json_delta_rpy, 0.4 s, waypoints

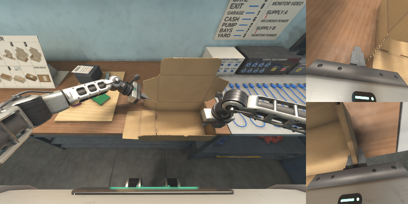R 343 -260 26, 10 0 -99, -1 -100 0, 9. L 502 22 29, 5 -78 -62, -100 -6 0, 0. Base. Head 0 52. Camera 114 0 496, 62 0 -79, 0 -100 0

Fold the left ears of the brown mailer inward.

{"right": {"position": {"x": 0.0, "y": -0.9, "z": -5.0}, "rotation": {"roll": 0.0, "pitch": 0.0, "yaw": -0.1}, "grip": 0.00}, "left": {"position": {"x": -26.5, "y": 21.4, "z": 2.4}, "rotation": {"roll": 0.1, "pitch": 0.0, "yaw": 0.0}}, "base": {"forward": -0.1, "left": 0.0, "turn_left": 0.0}}
